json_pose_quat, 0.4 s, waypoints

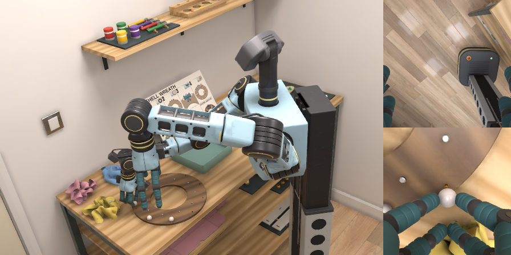R 612 -147 60, 12 -5 -99, 35 94 -1, 14, tips 19 -15 131, 19 16 132, -19 7 130, -19 -7 130. L 452 358 524, 0 0 -100, 0 -100 0, 112, tips 19 66 131, 19 -66 131, -19 -66 131, -19 66 131. Base. Camera 343 1248 1242, -2 -85 -53, -99 8 -10
{"right": {"position": [0.612, -0.147, 0.060], "rotation": [0.063, 0.175, 0.982, -0.015], "gripper": 0.014, "thumb": [0.019, -0.015, 0.131], "index": [0.019, 0.016, 0.132], "middle": [-0.019, 0.007, 0.130], "ring": [-0.019, -0.007, 0.130]}, "left": {"position": [0.452, 0.358, 0.524], "rotation": [0.001, 1.000, 0.000, -0.001], "gripper": 0.112, "thumb": [0.019, 0.066, 0.131], "index": [0.019, -0.066, 0.131], "middle": [-0.019, -0.066, 0.131], "ring": [-0.019, 0.066, 0.131]}, "base": [0.000, 0.000, 0.000]}

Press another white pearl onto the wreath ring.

{"right": {"position": [0.614, -0.147, 0.055], "rotation": [0.066, 0.174, 0.982, -0.012], "gripper": 0.000, "thumb": [0.019, -0.012, 0.130], "index": [0.019, 0.011, 0.130], "middle": [-0.019, 0.005, 0.130], "ring": [-0.019, -0.005, 0.130]}}
